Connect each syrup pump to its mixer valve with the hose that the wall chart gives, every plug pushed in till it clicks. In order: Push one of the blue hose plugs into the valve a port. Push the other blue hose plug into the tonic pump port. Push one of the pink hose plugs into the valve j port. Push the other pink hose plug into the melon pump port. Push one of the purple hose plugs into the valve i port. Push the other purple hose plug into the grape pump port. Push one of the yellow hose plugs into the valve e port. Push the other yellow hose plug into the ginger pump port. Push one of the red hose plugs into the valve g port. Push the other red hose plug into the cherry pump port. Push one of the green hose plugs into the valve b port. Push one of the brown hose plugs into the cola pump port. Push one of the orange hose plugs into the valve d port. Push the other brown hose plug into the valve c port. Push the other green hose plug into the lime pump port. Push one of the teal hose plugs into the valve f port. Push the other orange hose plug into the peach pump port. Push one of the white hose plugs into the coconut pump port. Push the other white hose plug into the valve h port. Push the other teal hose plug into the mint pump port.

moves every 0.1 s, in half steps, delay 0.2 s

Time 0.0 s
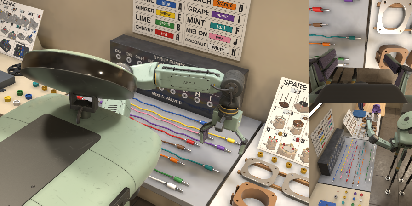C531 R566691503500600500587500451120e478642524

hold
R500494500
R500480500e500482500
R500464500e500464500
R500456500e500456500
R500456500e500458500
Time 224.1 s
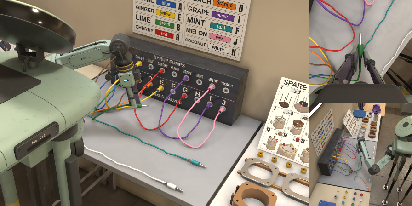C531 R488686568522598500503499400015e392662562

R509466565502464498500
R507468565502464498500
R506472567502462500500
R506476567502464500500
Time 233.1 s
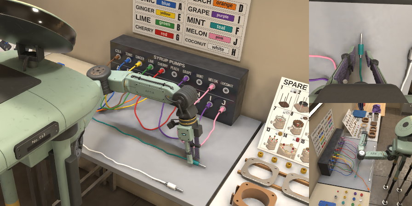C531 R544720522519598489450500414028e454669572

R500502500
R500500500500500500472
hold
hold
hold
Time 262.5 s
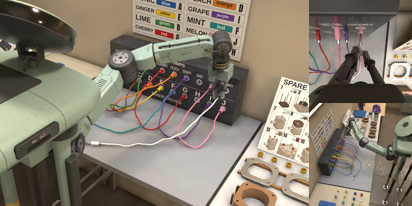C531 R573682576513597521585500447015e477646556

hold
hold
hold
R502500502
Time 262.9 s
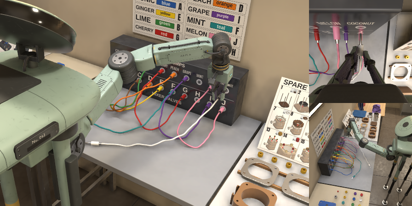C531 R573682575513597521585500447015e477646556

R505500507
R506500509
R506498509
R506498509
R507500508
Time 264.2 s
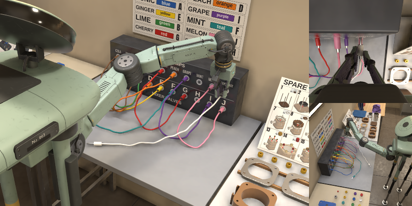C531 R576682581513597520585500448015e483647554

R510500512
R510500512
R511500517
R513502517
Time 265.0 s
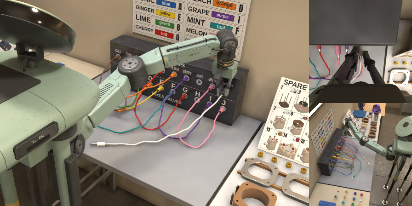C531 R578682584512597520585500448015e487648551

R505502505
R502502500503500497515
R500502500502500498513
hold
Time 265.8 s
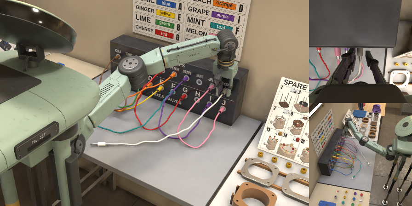C531 R579682584513597521585500448028e486648551

R495472495
R486450491500494500500e494470489
R459450483500480500500e466464505
R434464476498470500500e437468525
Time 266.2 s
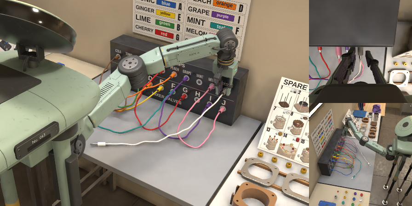C531 R578678584513597521586500448028e486645550

R422486473498464500500e425476533
R418498472498460500500e426480531
R422506473498462502500e433484525
R420506473498462502500e439482520
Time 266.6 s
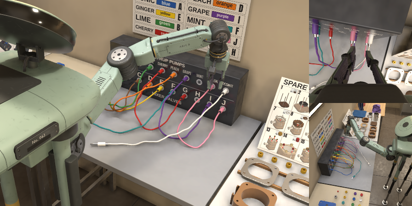C531 R564672579509597524595499470028e471639556

R420506473498460502500e437484515
R420506473498460502500e438486511
R420508473498462502500e439486509
R420510475498462502500e439490509
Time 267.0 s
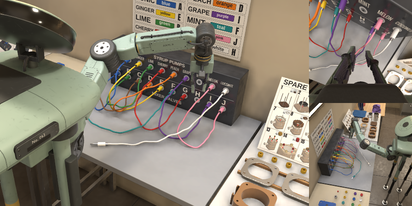C531 R546673573502597525600499498028e456636560

R422514473498462502500e443512516
R422518473498462502500e449520518
R422524475496460501500e445512511
R425526476498460502500
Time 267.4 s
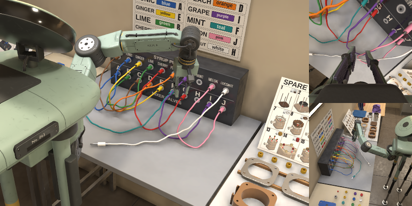C531 R529675567495597524596499527028e443636563

R426530474498460502500
R428534472498462502500
R430534475498462500500
R432532475498464500500
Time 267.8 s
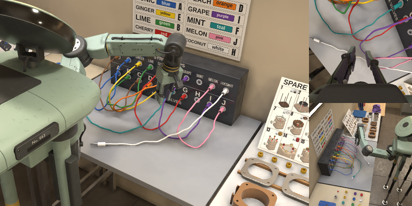C531 R512681562488597521584499554028e430637563

R456520484498476502500
R485508495
hold
hold
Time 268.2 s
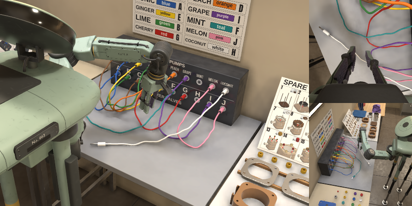C531 R501687558484597517571499570028e422637563

hold
R500500502 B500499500
R497500505 B499498500
R494500507 B498496500
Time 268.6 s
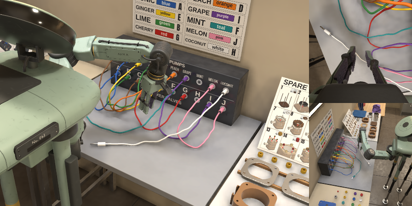C531 R501687558484597517571500570028e422637563

R492500509e488496497 B498495500
R492500510 B498493500
R491500514 B497491500
R488500516 B497490500
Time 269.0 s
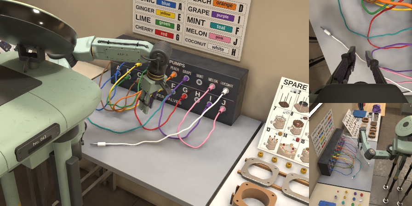C531 R501687558484597517571500570028e422637561

R486498517 B496489500
R483500521 B496489500
R481500521 B496488500
R481500522 B495486500
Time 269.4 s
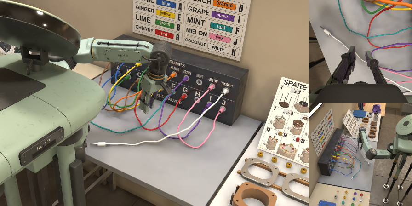C531 R501687558484597516571500570028e421638557

R483500523 B495485500
R481500522 B495485500
R478500526 B495485500
R478500526 B495485500
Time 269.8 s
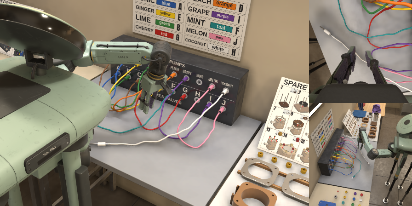C531 R501687558484597516571500570028e421640552

R480500524 B494485500
R480500524 B494485500
R480500524 B495485500
R480500524e481500494 B495485500
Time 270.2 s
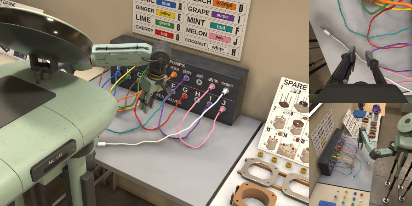C531 R501687558484597516571500570028e421642546

R483500523 B495486500
R484498519 B496487500
R484500519 B496488500
R486502519 B496489500
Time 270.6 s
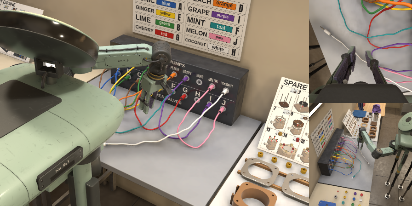C531 R501687558484597516571500570028e422643540

R486500516 B497491500
R489500514 B498492500
R491500512 B498493500
R494500509 B498495500
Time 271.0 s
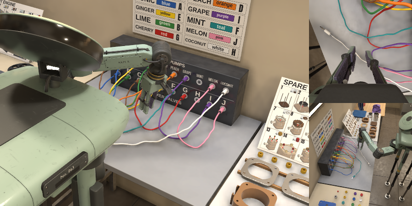C531 R501687558484597517571500570028e423644536

R495500505 B498496500
hold
R498500502
hold
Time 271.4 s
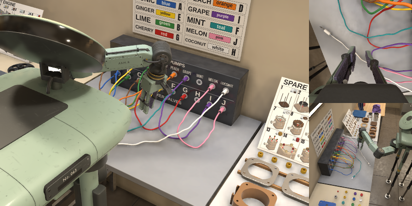C531 R501687558484597516571500570028e423644534

hold
hold
R485506493500492500500
R470512487500484500500
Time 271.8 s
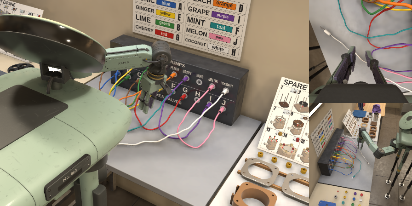C531 R501687558484597517571500570028e423644534

R465514484500482500500
R463516484498480500500
R451522481498472500500
R436530476500466500500
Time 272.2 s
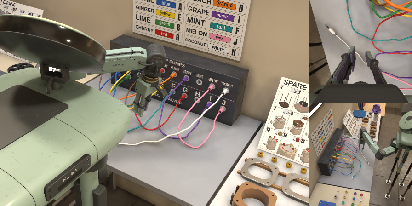C531 R493690555482597514561500579028e416645531

R428532474500462500500e439506462
R430532475498462500500e441508461
R430532475498462500500e443510459
R430532475498462500500e444492445
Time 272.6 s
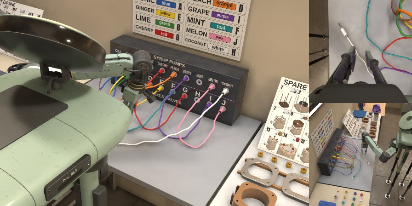C531 R478697549480597509537499593028e403647524

R429532477500462500500e449474434
R433530477500464500500e453488441
R447524482498472500500e464502458
R464518488498480500500
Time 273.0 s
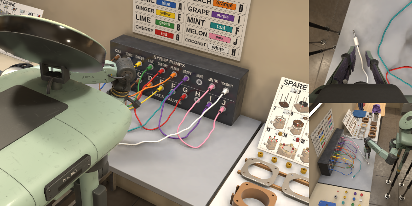C531 R463704544478598503509499600028e391645511

R481508494
hold
hold
hold
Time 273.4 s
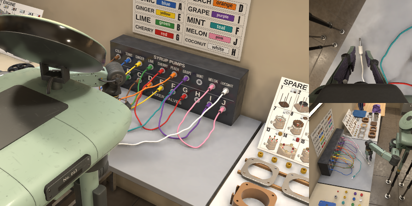C531 R458706542479598500500500600028e388646507

R500500500
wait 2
R508522502502494500500
R516542503502488500500
R514548503500490502500
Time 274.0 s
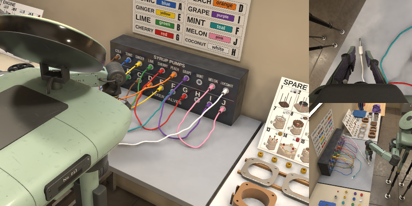C531 R458706543479598500500500600028e388647508

R506542501
R502534500
R500528498
R500524500
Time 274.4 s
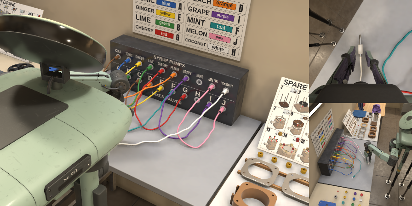C531 R460716543477597499494500600028e390650512

R500516500
R500508500
hold
R500502500500500500472
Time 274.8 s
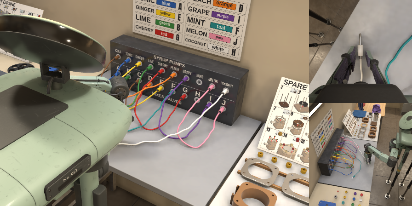C531 R460721543478597499494500600028e390652513

hold
hold
hold
hold
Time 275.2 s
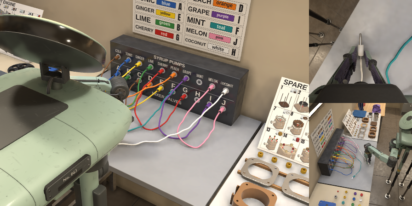C531 R460721543478597499494500600016e390652513

hold
hold
hold
hold
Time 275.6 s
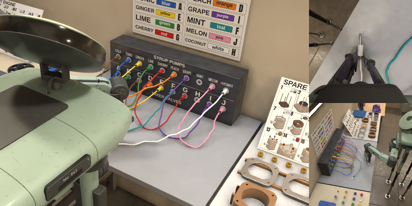C531 R460721543478597499494500600015e390652513

hold
R500476500500504500500
R500450502500512500500e501476488
R507442504500524500500e506474493
R518448510500534500500e513482505
